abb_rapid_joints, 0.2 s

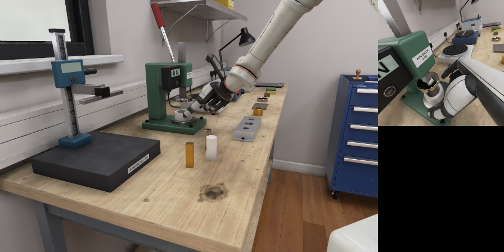R joints 91 34 99 -42 -16 104, 141 -784 981, 61 -41 -67, -56 -83 0, 72, tips 22 3 177, 21 130 178, 9 62 106, -14 57 94, -30 55 85. Torso joints 530. Camera 512 115 1224, -36 -88 -31, -93 38 -2
MoveAbsJ [91.3,33.8,98.8,-42.2,-15.8,104.4], vmax, fine, tool0;
g_MoveTo 71.7;
Set_thumb [21.7,2.9,177.0];
Set_index [21.5,130.1,178.3];
Set_middle [8.7,61.8,105.8];
Set_ring [-14.1,57.0,94.1];
Set_little [-30.4,55.5,85.1];
Set_torso [530.0];

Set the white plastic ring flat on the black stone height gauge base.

MoveAbsJ [89.9,35.8,97.1,-36.3,-15.3,99.2], vmax, fine, tool0;
g_MoveTo 71.9;
Set_thumb [21.7,2.4,176.9];
Set_index [21.0,130.3,178.1];
Set_middle [8.7,61.8,106.2];
Set_ring [-14.2,57.4,94.0];
Set_little [-30.0,55.8,85.0];
